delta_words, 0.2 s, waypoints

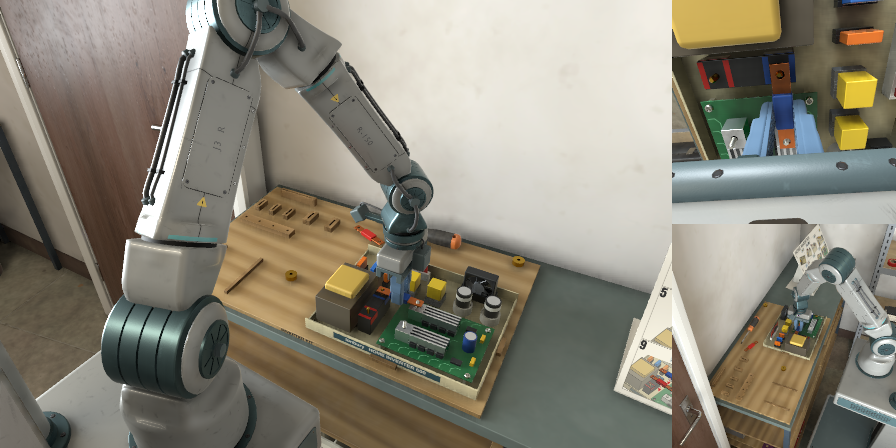R 102 632 678, 1 100 0, 50 0 86, 17. Base. Camera 702, -1 57 82, 100 2 0

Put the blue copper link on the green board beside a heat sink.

R down 7 tipaway 0 close 16 B500500500
